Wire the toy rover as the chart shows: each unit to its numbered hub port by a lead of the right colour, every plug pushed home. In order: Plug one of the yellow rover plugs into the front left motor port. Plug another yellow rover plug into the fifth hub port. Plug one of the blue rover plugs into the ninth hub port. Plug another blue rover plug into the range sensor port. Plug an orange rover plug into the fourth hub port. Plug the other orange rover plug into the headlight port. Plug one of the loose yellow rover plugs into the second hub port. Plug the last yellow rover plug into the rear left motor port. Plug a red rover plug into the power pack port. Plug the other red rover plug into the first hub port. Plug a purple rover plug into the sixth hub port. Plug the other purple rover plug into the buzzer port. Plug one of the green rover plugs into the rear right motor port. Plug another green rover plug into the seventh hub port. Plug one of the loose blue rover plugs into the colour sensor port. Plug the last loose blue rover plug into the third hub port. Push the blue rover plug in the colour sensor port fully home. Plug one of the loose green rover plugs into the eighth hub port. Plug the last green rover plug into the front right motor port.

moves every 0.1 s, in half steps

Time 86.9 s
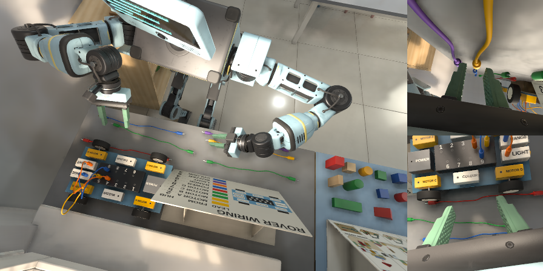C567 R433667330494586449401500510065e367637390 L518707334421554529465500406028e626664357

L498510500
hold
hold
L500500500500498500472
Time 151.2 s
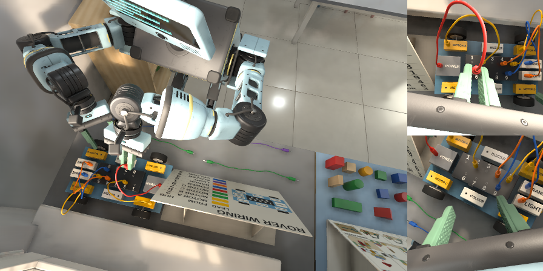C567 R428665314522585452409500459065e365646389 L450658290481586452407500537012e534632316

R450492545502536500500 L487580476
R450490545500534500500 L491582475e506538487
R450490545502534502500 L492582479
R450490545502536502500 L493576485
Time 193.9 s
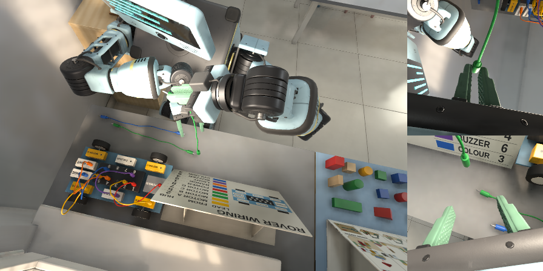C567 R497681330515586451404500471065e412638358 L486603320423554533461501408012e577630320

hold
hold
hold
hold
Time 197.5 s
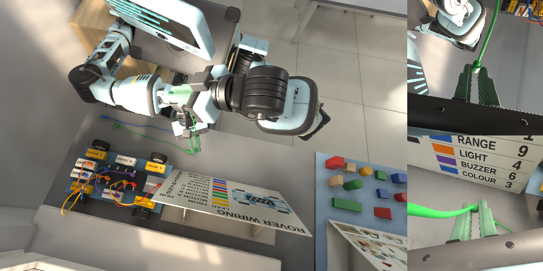C567 R501683313520585451404506471012e416644356 L486603320423554533461501408012e577630320

hold
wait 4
R494482499500502500500 L516498499496504499500
R489460498500504500500e495474507 L538496497489508496500
R483434497500506502500e496458511 L564492494482512493500e509496504
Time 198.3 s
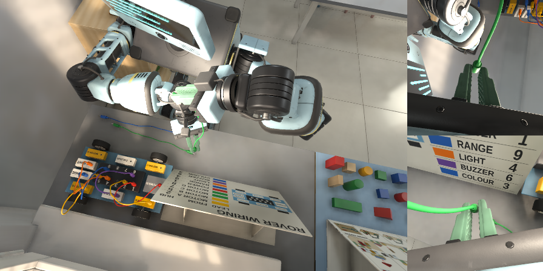C567 R500679312519585451404506473012e415642356 L490603320425557533458498409012e579630321

R477416498500508502500e497452515 L584490494476516492500e523490514
R473406497502510502500e497450517 L592490492474520491500e526484519
R471402496502510502500e502450518 L594490492473520489500
R466406494500510502500e500450520 L590500490473520489500
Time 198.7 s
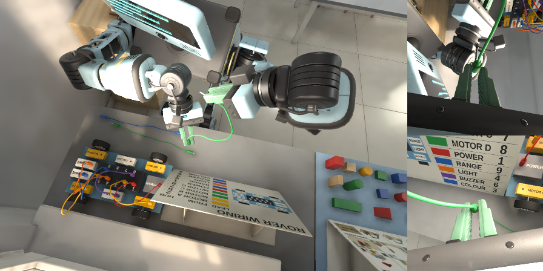C567 R494659312515586451402505479012e415631360 L510601318433567531446484418012e584627324

R458416496500510502500 L581512488473520489500
R442444493500510502500 L555528487473522489500
R420470489500510502500 L524542485473522489500e513508504
R406490488500512502500 L483544487473520489500e495502497
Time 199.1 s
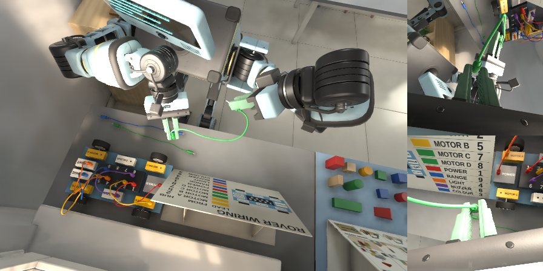C567 R481646310510586450401503487012e409625364 L522606315443578526432473432012e587628325

R400498489500512502500 L451534489472520491500
R398502489500510502500 L427526490472520491500
R396500488500510502500 L415520490474518491500
R397500486500510502500e441510530 L413522491474520491500
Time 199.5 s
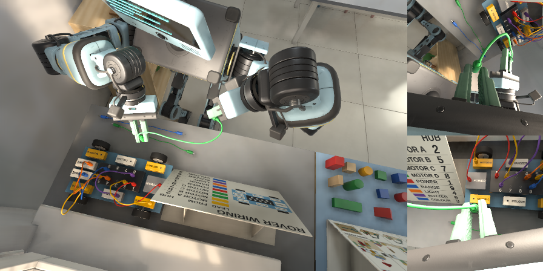C567 R462645308505586450400503494012e394628369 L511612313452586518422467447012e578626322

R399500485500510502500e447508531 L418526490472520491500
R411510485500510502500e456512525 L430536487472518491500
R427528484502510502500 L444548486474520491500
R457550478 L468566484474520491500
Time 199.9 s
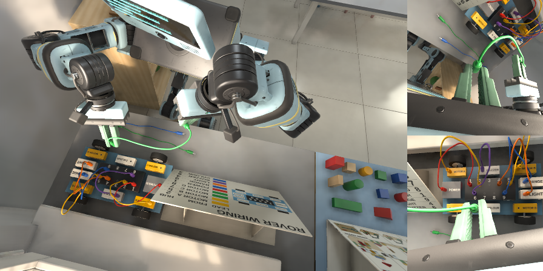C567 R441647304500587450400501502012e384631375 L494619310460592506413464467012e567625319

R481572475500504500500 L490584482474520491500
R495580476 L504594479474520493500
R501580475 L510598478474520491500e541548492
R501580475 L512600479474520491500
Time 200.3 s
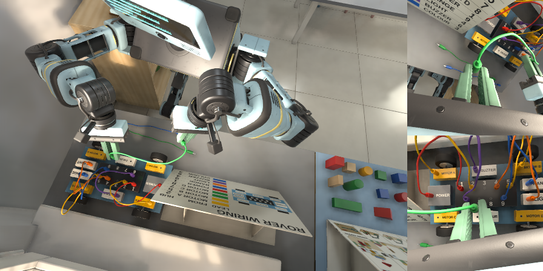C567 R437665298499587450400501504012e381641373 L492641305467594491406467491012e572634316

R500580478e496536493 L515598481474518491500
R498576478e497532494 L515592483474518491500
R498568482 L511580486476518491500
R500548490 L508560490482514493500
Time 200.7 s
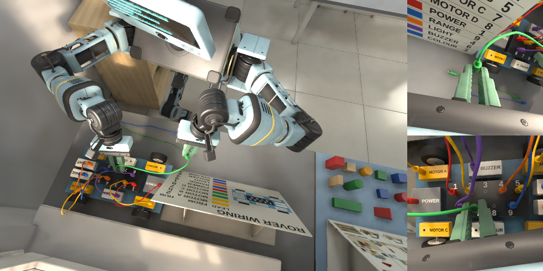C567 R437682294499587450400501504012e381649371 L495661301472593477404474511012e579644316

R499526496 L505536495489510496500
R500510498 L504516499494504499500
hold
R500500500
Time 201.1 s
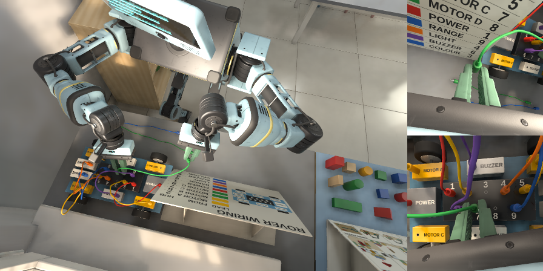C567 R437685293499587450400501504012e381651371 L495666301472592473404476517012e581647316

hold
hold
R500502500496500501500
R500506500490500502500
R500508502488500502500
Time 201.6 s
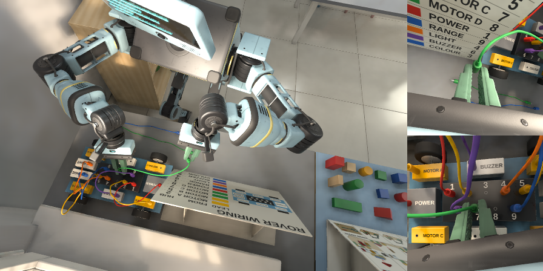C567 R437686293498585447400501504012e380652372 L495666301472592473404476516012e581647316

R500508500490500502500
R500512500
R500516500
R498518500
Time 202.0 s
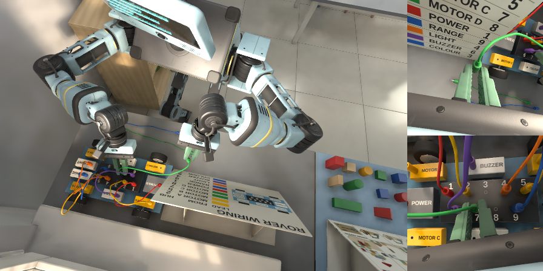C567 R437688293498583444400500504012e379654372 L495666301472592473404476516012e581647316

R500522500
R498528500
R498530500
R498526500
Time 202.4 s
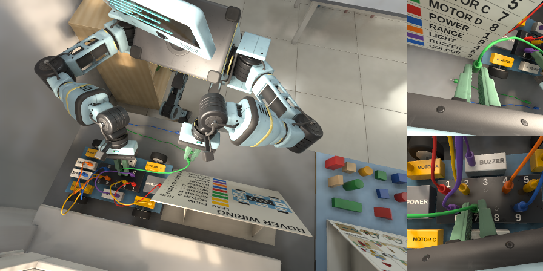C567 R437691293498582442400500504012e378656373 L495666301472592473404476516012e581647316

hold
hold
R498512500e504496497
R500504500504500501514e504492497
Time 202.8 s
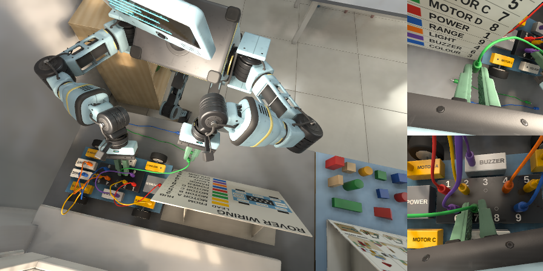C567 R437691293498582442400500504012e378656373 L495666301472592473404476516012e581647316

R500504500502500502507e504496497
hold
R500498500
R500496502 L496500501
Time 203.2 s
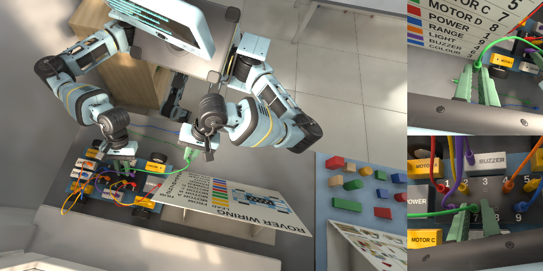C567 R437692293497582443400499504019e378655373 L495666301472592473404476516012e581647316

R499488504 L484504501495504497500
R500474510 L468506502489510494500
R500452522 L446508506480514492500
R502430530 L429508510474518491500e436480486
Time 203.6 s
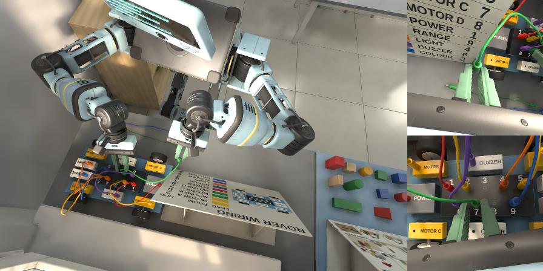C567 R437684297497582443400499504019e378652374 L486668302474590465405483527012e574646314

R501414536 L422510509470522492500
R502408542500500500506 L426516508472522491500
R502408542502500500500e495448517 L441534501476518492500
R504414542504502497500e500446518 L460550494480514494500
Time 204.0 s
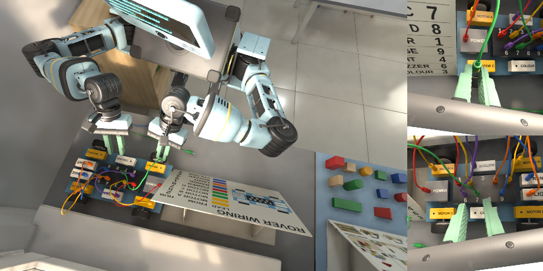C567 R437666305498582443400500504025e377642377 L473672302474584453409495541012e560644312

R509440537507508493500 L480562492487510496500
R516472529510512488500 L493564493
R516492517510512488500 L499546496
R510500510508508490500 L500526498
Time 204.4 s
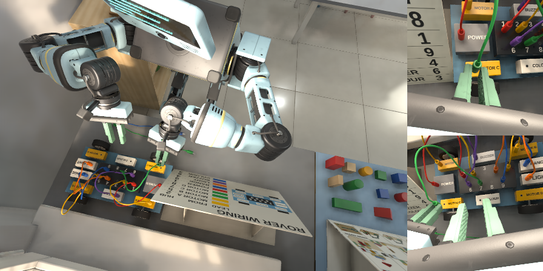C567 R440658311500586449401507512025e378636378 L470684301473582449411499545012e558650310

R505502505 L500510500
R500502502502502498500 L500504500
hold
hold
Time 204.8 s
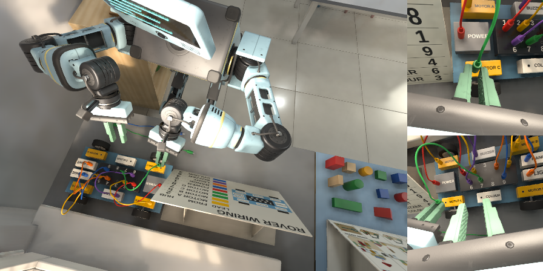C567 R440658312501587450401509514025e378637378 L470685301474582449411499545012e559651310

L500502500491500504500
L502506498482500510500e510504500
L502508498478500511500
L502508498480500510500
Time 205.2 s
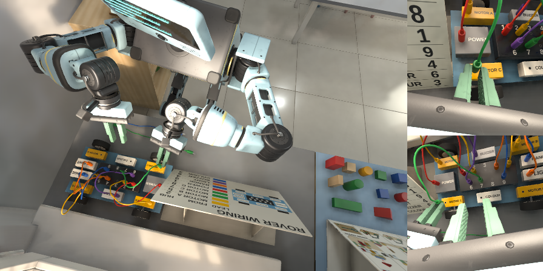C567 R440658312501587450401509514025e378637377 L470687301469573439411500545012e560652310

L500510498487500507500
L500514500
L500514500
L500512500
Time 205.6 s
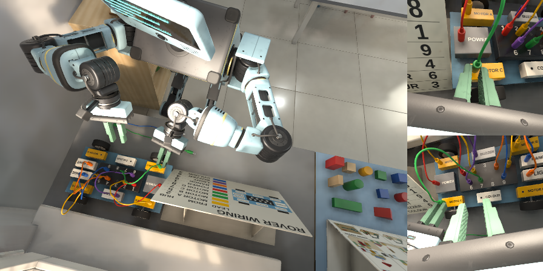C567 R440658312501587450401509514025e378637377 L470689300467569436411500545012e561655310

L500510500
hold
hold
hold
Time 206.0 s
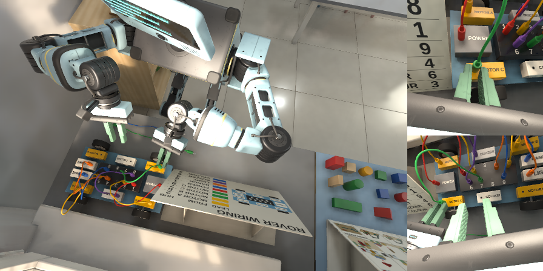C567 R440658312501587450401509514025e378637377 L470690300467570436411500545012e561655310

L502510500
L500518500
L500522500
L500526500e500506500
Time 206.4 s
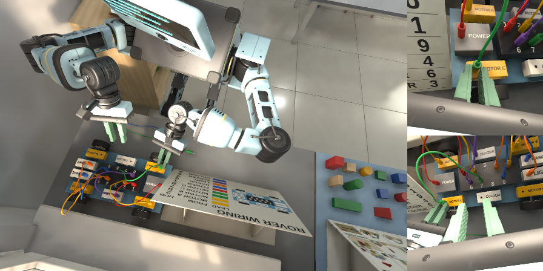C567 R440658312501587450401509514025e378637377 L470692301467569435411500545012e561657310

hold
L502520500
hold
hold
L502512500
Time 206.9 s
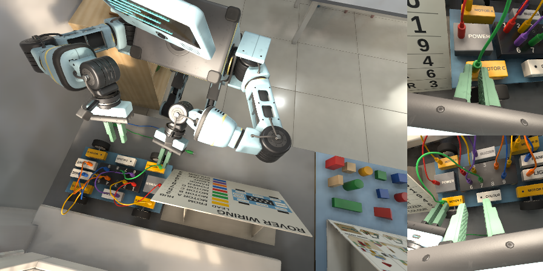C567 R440658312501587450401509514025e378637378 L470692301466568434411499545012e561656310

L502504500506500497514
L500504498504500497504
R502500500 L502500498
R507498505503504495500 L500490502
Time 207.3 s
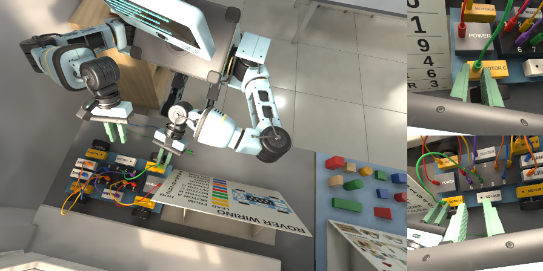C567 R440658312501587450401509514025e378637377 L470692300467569436411500545019e561656310

R513498512508510490500 L501472504
R520494520511514486500 L504446511
R530492527514518479500 L510428520e501454506
R532492530518522476500 L514416528e504446507
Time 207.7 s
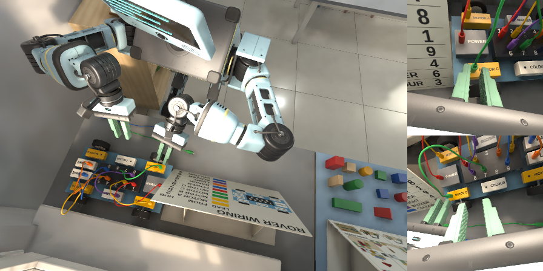C567 R444657315505589456404517523025e380636376 L471684302467569436411500545016e561650311

R532492528520522476500e511492494 L517410533500500500540e502444512
R532492528520522476500e504492499 L521408535502500498540e505444513
R532492530518522476500e503500495 L529416531502500498540e511450516
R532494528518522478500e507504493 L547448513506502497530e542474514
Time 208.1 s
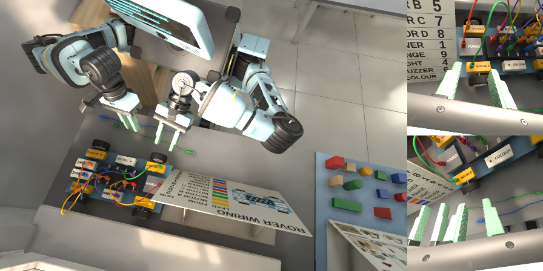C567 R452655323517593468415530544025e382635375 L476662311468570436411500546050e563638313

R532492526518522478500e505500495 L567476491509504494500e572504512
R534490528518522476500 L585502475513506491500e591522517
R534492528518520476500 L593518467515508491500
R529498525518520476500 L597522465515508491500
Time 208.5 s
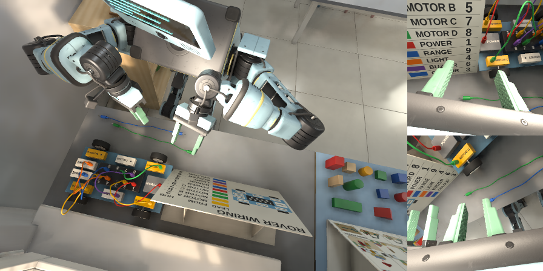C567 R459653329529593477430536562025e382636374 L494660306469577444413501550065e582642318

R527510521520522476500 L597526465517508491500
R522522518520522476500 L589522466515508491500
R519530515518522476500 L579520468513506491500
R517532513518522476500 L553514479509504494500
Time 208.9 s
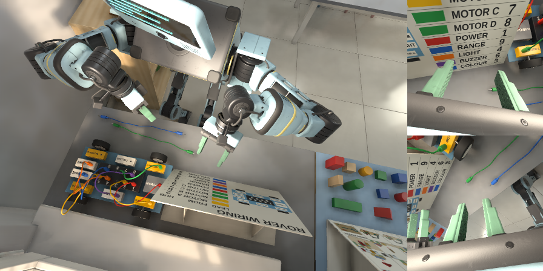C567 R464657333540590484446537576025e380641374 L512665300470584454416500555065e601650326

R517532513518520476500 L527508491
R517532513518520476500 L509502496502500498500
R517534513518522478500
R519534513518522478500
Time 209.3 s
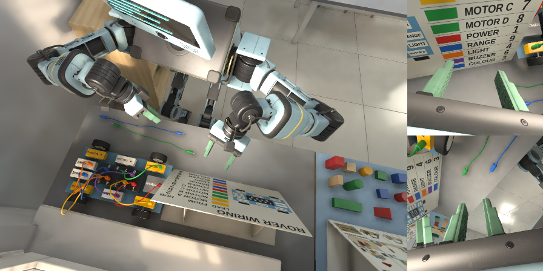C567 R468664336554583488467534588025e376650376 L517666298472586457417500556065e603651328

R517532513518522476500
R517532513518522476500
R516532511518522476500
R518532511518522476500
